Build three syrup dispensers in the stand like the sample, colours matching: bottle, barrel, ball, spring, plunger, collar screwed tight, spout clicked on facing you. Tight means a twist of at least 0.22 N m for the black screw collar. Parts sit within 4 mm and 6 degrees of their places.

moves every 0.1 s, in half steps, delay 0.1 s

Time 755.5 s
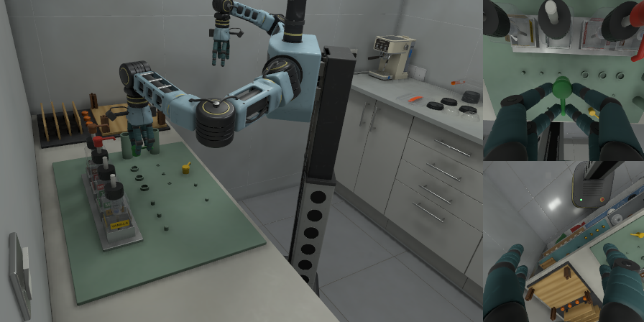C528 R483592654500600500488500401112t519434631i519566631m481566631r481434631e546561690 L428620498501600501451500587023t519518631i519478631m481490631r481509631e488578453

L418448432499504502500
L435480446
L460510466
L484524484
L496522495
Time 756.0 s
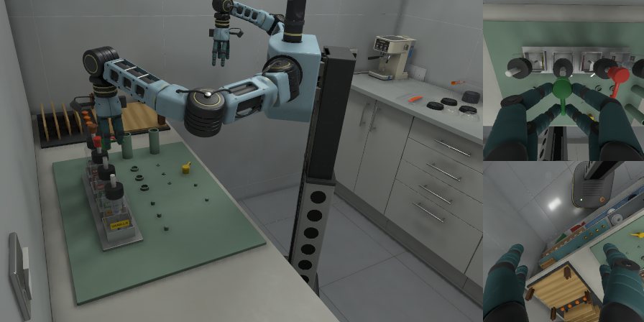C528 R483592654500600500488500401112t519434631i519566631m481566631r481434631e546561690 L414613486501600501453499588023t519518631i519478631m481490631r481509631e483576458

hold
hold
hold
hold
hold
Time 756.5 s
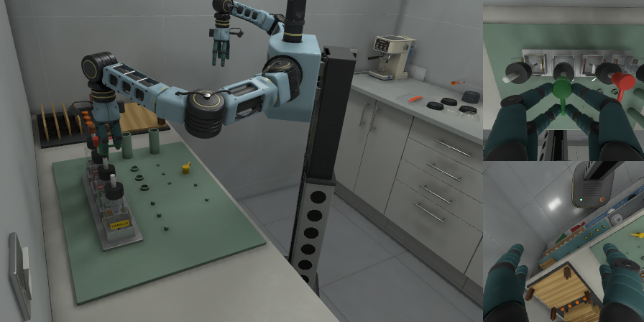C528 R483592654500600500488500401112t519434631i519566631m481566631r481434631e546561690 L414616486500600500453500588023t519518631i519478631m481490631r481509631e483577458

L501502503499504497500
L499504502498508496500
L499508502498508496500
L500512500
L502514501
L503514499
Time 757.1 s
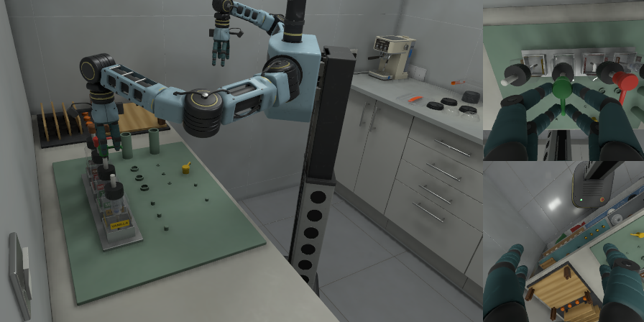C528 R483592654500600500488500401112t519434631i519566631m481566631r481434631e546561690 L413618487502600499456502590023t519518631i519478631m481490631r481509631e482577459

L503512499
L503512499500500500500
L502512501
L502514501
L503514499
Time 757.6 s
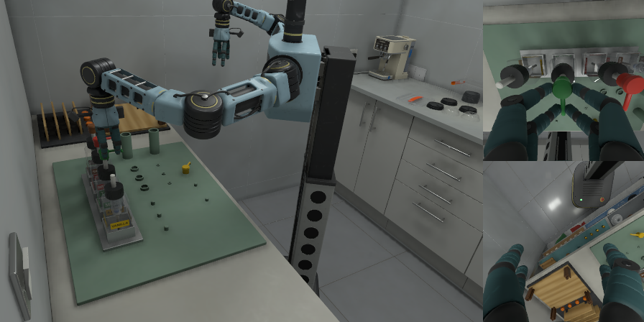C528 R483592654500600500488500401112t519434631i519566631m481566631r481434631e546561690 L413620487502600499456502590023t519518631i519478631m481490631r481509631e482578459

L503514499t500493498m500514494
hold
hold
hold
hold
